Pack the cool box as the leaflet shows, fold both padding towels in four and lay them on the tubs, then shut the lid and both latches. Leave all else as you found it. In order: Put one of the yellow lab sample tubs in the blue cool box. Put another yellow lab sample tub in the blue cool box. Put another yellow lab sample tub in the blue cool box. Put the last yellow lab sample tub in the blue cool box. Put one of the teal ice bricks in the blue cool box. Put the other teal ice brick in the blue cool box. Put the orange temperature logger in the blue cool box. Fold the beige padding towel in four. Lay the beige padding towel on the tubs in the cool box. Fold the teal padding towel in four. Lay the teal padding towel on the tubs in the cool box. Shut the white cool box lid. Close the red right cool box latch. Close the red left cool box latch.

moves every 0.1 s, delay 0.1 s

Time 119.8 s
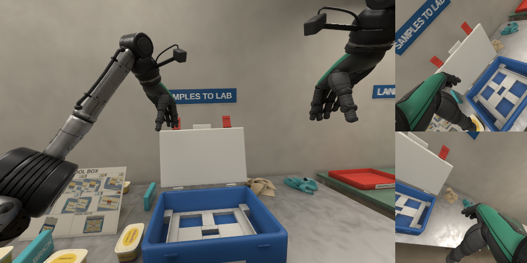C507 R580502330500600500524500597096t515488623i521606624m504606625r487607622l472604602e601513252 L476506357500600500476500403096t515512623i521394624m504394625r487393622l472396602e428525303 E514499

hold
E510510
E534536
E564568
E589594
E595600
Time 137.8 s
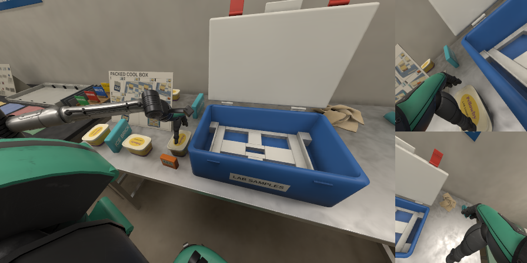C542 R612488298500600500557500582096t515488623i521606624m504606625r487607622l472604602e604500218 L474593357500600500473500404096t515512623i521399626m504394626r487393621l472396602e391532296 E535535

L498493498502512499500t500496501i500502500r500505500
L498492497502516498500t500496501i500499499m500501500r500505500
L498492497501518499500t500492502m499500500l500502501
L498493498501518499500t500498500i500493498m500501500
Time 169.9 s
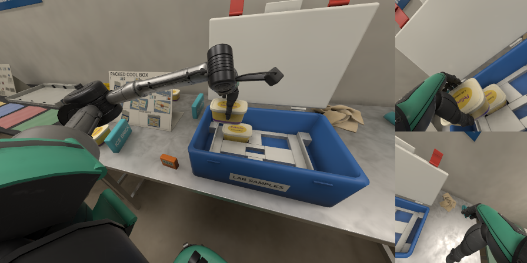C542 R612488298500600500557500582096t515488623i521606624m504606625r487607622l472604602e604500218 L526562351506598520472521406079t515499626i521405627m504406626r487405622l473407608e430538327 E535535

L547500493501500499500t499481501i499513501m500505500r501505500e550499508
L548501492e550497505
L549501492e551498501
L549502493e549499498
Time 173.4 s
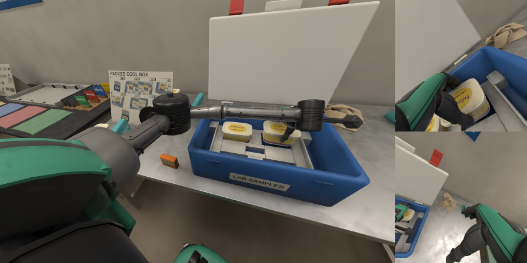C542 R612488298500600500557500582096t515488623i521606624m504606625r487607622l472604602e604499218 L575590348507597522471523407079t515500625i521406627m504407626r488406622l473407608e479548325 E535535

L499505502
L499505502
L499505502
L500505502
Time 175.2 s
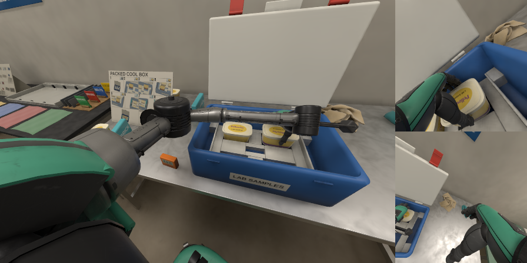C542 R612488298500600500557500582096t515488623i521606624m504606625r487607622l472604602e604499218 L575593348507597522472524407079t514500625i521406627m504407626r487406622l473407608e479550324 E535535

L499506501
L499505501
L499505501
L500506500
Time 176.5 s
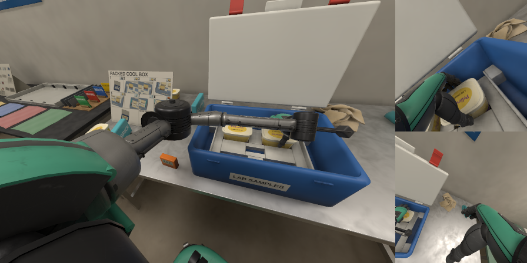C542 R612488298500600500557500582096t515488623i521606624m504606625r487607622l472604602e604499218 L575597347507597523472524407078t514499625i521406626m504407626r487405622l473407608e479552324 E535535

hold
Lt502482501i500514501m499504499r500506501
L500501500499499501500t501489501i500508501m499502500r500503501l500499500
Lt500498500i500501500m500501500r500501500
Lt500501500i500499500m500499500r500499500
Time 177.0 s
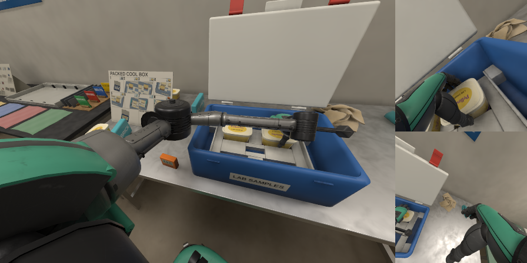C542 R612488298500600500557500582096t515488623i521606624m504606625r487607622l472604602e604499218 L575597348507597523473524407078t514499625i521406626m504407626r487405622l473407608e479552324 E535535

Lt500502500i500499500m500498500r500499500l500499500
Li500498501m500497500r500498500l500498499
Lt500501501r500498500
L500500501
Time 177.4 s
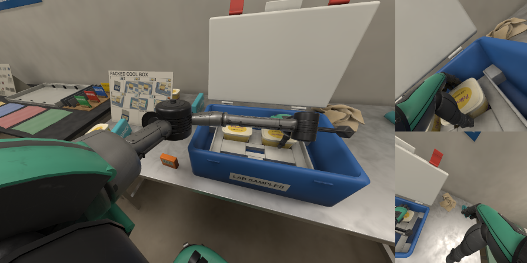C542 R612488298500600500557500582096t515488623i521606624m504606625r487607622l472604602e604499218 L575597347507597523473524407084t513502625i521401626m504405627r487402622l473406607e480552324 E535535

Lm500497499
Lt501499500
hold
Li500502500m500497499
hold
Li499502501
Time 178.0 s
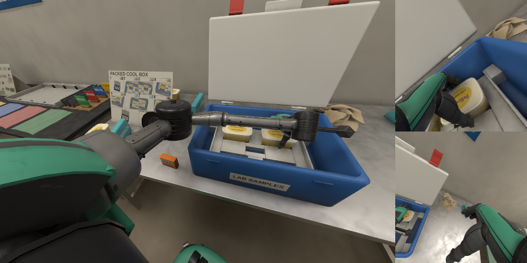C542 R612488298500600500557500582096t515488623i521606624m504606625r487607622l472604602e604499218 L575597347507597523473524407084t514503625i521402626m505405626r487402622l474407608e480552324 E535535

Lm500496500
hold
L500498501i500503501m500495500
L499492500m500495499
L499483499
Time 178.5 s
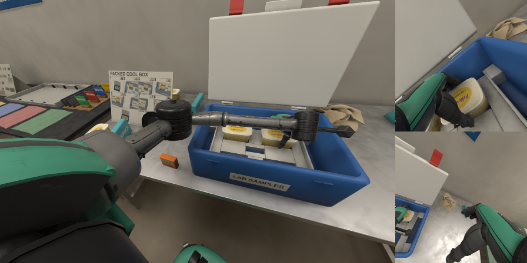C542 R612488298500600500557500582096t515488623i521606624m504606625r487607622l472604602e604499218 L575597347506597523473524407085t514502625i520401626m505404627r487401622l474406607e480552324 E535535

L498473497
L498468495
L497468494499500500500
L496469494498500501500t500501500i500498499m500499500r500498500l499495498e499485503
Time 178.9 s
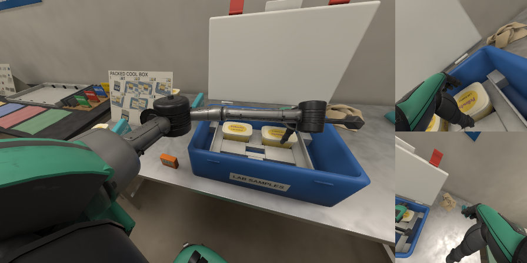C542 R612488298500600500557500582096t515488623i521606624m504606625r487607622l472604602e604499218 L574588346507597523473524407085t514502625i520404627m505400626r487401622l474406607e479549324 E535535

L494469495497500501500t501503500i501497499l499493497e498484503
L494469495497500501500t501504500i501496499r500498499e497485503
L492471496497500501500i501494498
L491473497498500501500
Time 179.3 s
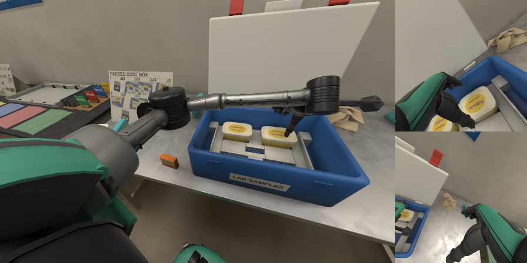C542 R612488298500600500557500582096t515488623i521606624m504606625r487607622l472604602e604499218 L572576344506598519473520406088t515505625i521405627m505399626r487400622l473400605e478543326 E535535

L492478497498501501500t500501500
L494484498
L497492499
hold
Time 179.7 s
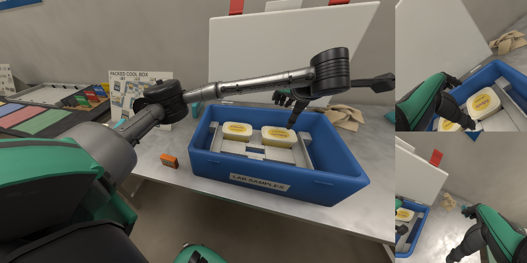C542 R612488298500600500557500582096t515488623i521606624m504606625r487607622l472604602e604499218 L569566343505598517472517406091t515507625i521404627m505399626r487399621l473399604e477540327 E535535

hold
hold
hold
L490498500499498500500t500505498i500491497m499494499r500495500l499496498
L479497501499496500500
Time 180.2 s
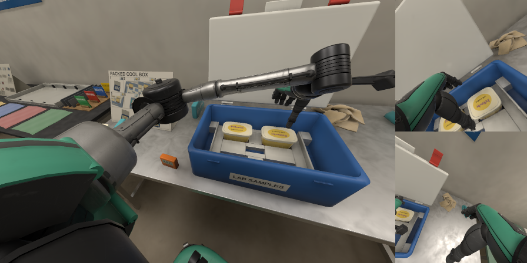C542 R612488298500600500557500582096t515488623i521606624m504606625r487607622l472604602e604499218 L569566342505599516472517406091t515507625i521403627m505399626r487399621l473399604e477539327 E535535

L466495504499494500500r500495500
L456493506499493500500i500494498e467498508
L451491507498493500500t500501500e462497507
L450491507498493501500e462497505
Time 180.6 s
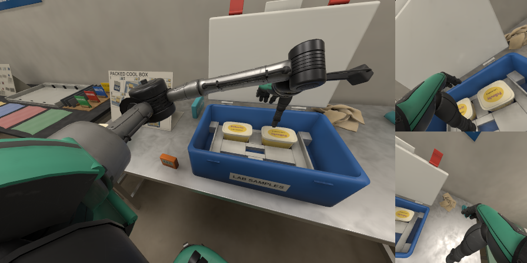C542 R612488298500600500557500582096t515488623i521606624m504606625r487607622l472604602e604499218 L554563344504599515480516403096t515512623i521398625m504394625r487393621l472395602e467540329 E535535

L451493508498492501500e462499503
L451496509498492501500e461500501
L450495509498492501500e459499499
L449494509498492501500e459498496
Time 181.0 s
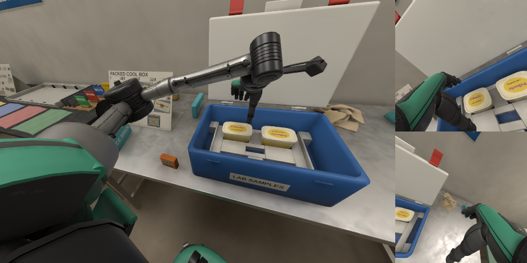C542 R612488298500600500557500582096t515488623i521606624m504606625r487607622l472604602e604499218 L534561347502599513491513401096t515512623i521397625m504394625r487393621l472395602e451539331 E535535

L450495508498492501500e459498494
L451496507498492501500e459497491
L451497507498492501500
L451496508498492500500
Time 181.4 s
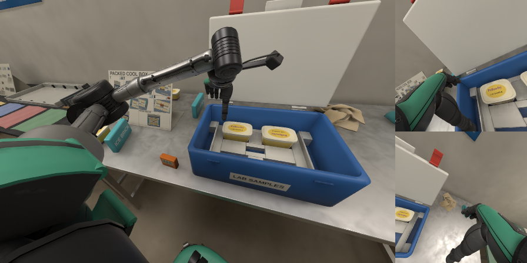C542 R612488298500600500557500582096t515488623i521606624m504606625r487607622l472604602e604500218 L513559350500599511502511401096t515512623i521397625m504394625r487393621l472395602e434538328 E535535

L450497508498492500500
L449497509498492501500
L449498508498490501500
L450500507499488500500
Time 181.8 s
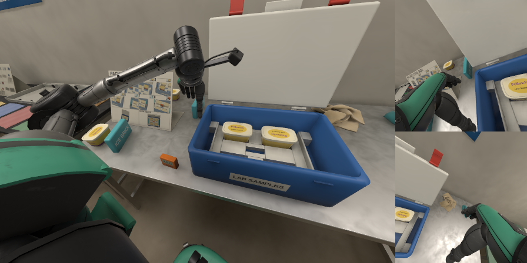C542 R612488298500600500557500582096t515488623i521606624m504606625r487607622l472604602e604499218 L493558354499600508513508401096t515512623i521397625m504394625r487393621l472395602e416537321 E535535

L450500508499485500500
L449499509499484500500
L450500510499484500500
L451502509499484499500
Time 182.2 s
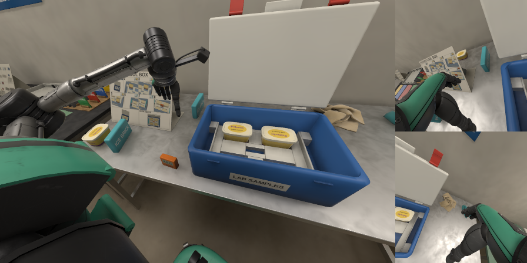C542 R612488298500600500557500582096t515488623i521606624m504606625r487607622l472604602e604499218 L472558357499600507534507406096t515512623i521396625m504394625r487393621l472395602e402534310 E535535

L450503509498484499500
L449503508499484500500
L449502507499485500500e482496473
L450501505499485500500
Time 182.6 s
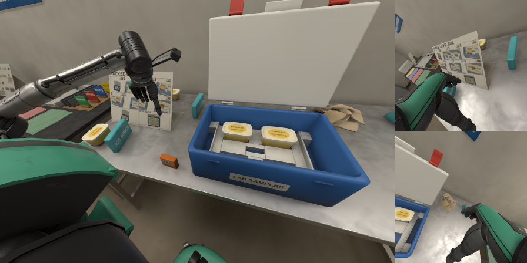C542 R612488298500600500557500582096t515488623i521606624m504606625r487607622l472604602e604499218 L451560361498600505554505416096t515512623i521396625m504394625r487393621l472395602e392530298 E535535

L452501507499484499500
L454503508499484500500
L454503509499484500500
L453503509499484500500
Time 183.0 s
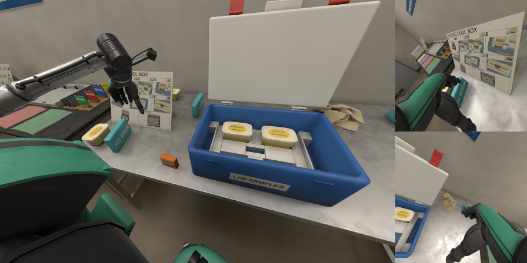C542 R612488298500600500557500582096t515488623i521606624m504606625r487607622l472604602e604499218 L431561363499600503571503430096t515512623i521396625m504394625r487393621l472395602e387528289 E535535

L452503508499483499500
L451504507499483499500
L450503507499483500500
L450503507499484500500
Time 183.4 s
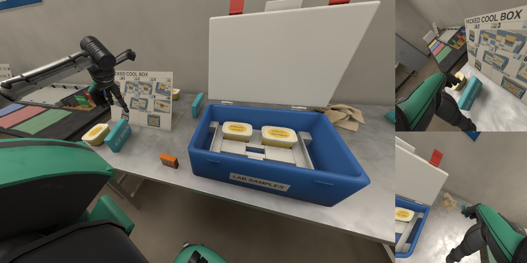C542 R612488298500600500557500582096t515488623i521606624m504606625r487607622l472604602e604499218 L411562367500600501586500449096t515512623i521396625m504394625r487393621l472395602e385527284 E535535

L451505509499486500500
L451509511500488499500e500503501
L454516512500490499500
L456522511500492499500
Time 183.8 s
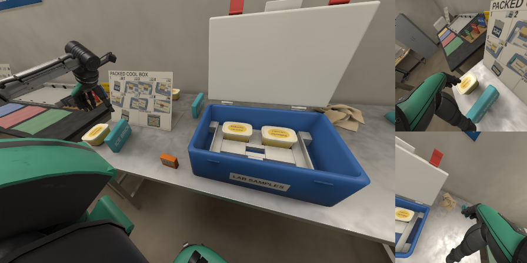C542 R612488298500600500557500582096t515488623i521606624m504606625r487607622l472604602e604499218 L391565371502600499594498467096t515512623i521396625m504394625r487393621l472395602e385526282 E535535

L457526510500493500500
L458527509500493500500
L460528509500493500500
L462528508501494500500
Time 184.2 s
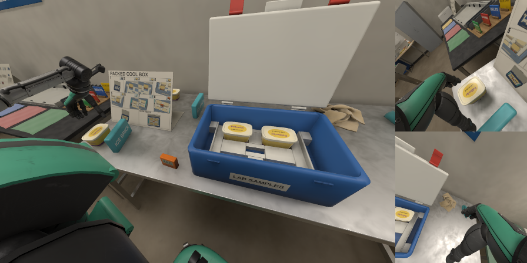C542 R612488298500600500557500582096t515488623i521606624m504606625r487607622l472604602e604499218 L373576374503600498597496477096t515512623i521396625m504394625r487393621l472395602e385527284 E535535

L470524506501495500500
L479517503501496500500
L490509502
hold
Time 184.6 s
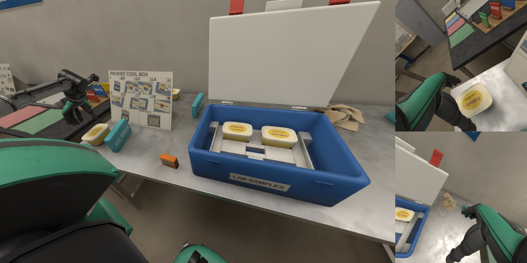C542 R612488298500600500557500582096t515488623i521606624m504606625r487607622l472604602e604499218 L362585376504600499599496484096t515512623i521396625m504394625r487393621l472395602e386528287 E535535

L500500500
hold
hold
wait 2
L501500500
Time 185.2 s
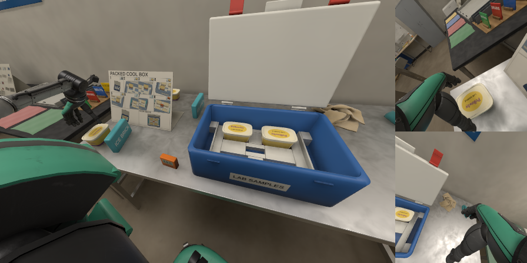C542 R612488298500600500557500582096t515488623i521606624m504606625r487607622l472604602e604499218 L361585377504600500599496484096t515512623i521396625m504394625r487393621l472395602e386528287 E535535

hold
hold
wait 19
L500504500
L499508499
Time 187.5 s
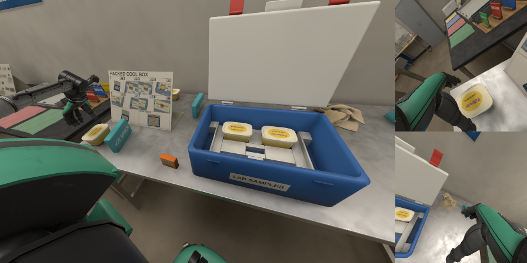C542 R612488298500600500557500582096t515488623i521606624m504606625r487607622l472604602e604499218 L361585377504600500599496484096t515512623i521396625m504394625r487393621l472395602e386528287 E535535

L498514499
L498517499
L498520499
L499520500
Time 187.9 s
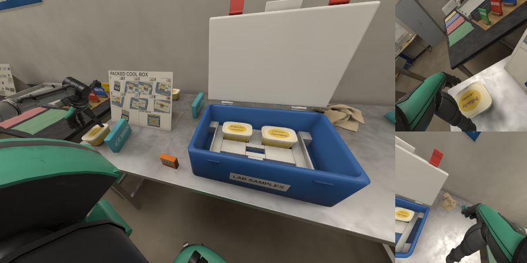C542 R612488298500600500557500582096t515488623i521606624m504606625r487607622l472604602e604499218 L361591376504600499599496484096t515512623i521396625m504394625r487393621l472395602e387529287 E535535

L500520500
L500520500
L500516500
L501511501
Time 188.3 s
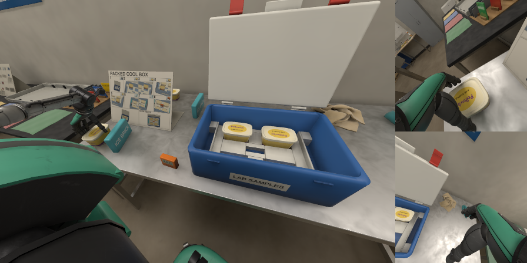C542 R612488298500600500557500582096t515488623i521606624m504606625r487607622l472604602e604499218 L361600376504600499599496484096t515512623i521396625m504394625r487393621l472395602e387530289 E535535

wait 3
L500500500i500498499
hold
hold
Lt500489501i501500500m500506500r500506500l500504502
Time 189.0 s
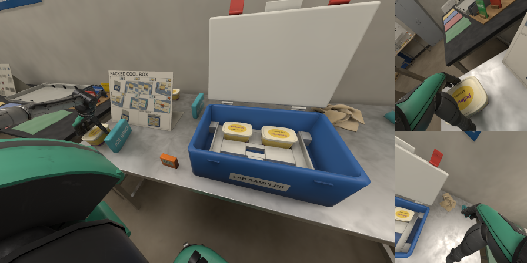C542 R612488298500600500557500582096t515488623i521606624m504606625r487607622l472604602e604499218 L361602377504600500599496484096t515512623i521396625m504394625r487393621l472395602e388530290 E535535

Lt500484501i500501500m500512500r500512500l501508504
Lt500484501m500513500r500513500l501508504
Lt500494500i500499500m500512500r500512500
Lt500494501i500502501m500499501r500501500
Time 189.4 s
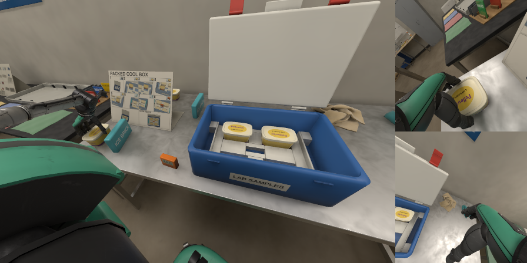C542 R612488298500600500557500582096t515488623i521606624m504606625r487607622l472604602e604499218 L361602377504600500599496484083t515500624i521397625m504406625r487405621l473403606e388530290 E535535

Lt501484501i500508502m500499500r500498500
Lt501473500i500513503m501502500
Lt501473499i500513503m501505500r501501500
Lt501473498i500516503m500508500r501507501l500501501
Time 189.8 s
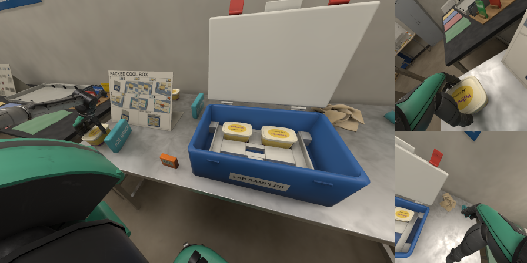C542 R612488298500600500557500582096t515488623i521606624m504606625r487607622l472604602e604499218 L361602377504600500599496484079t515496625i521398626m504405625r487404621l473404606e388530290 E535535

hold
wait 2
L500500499
hold
hold
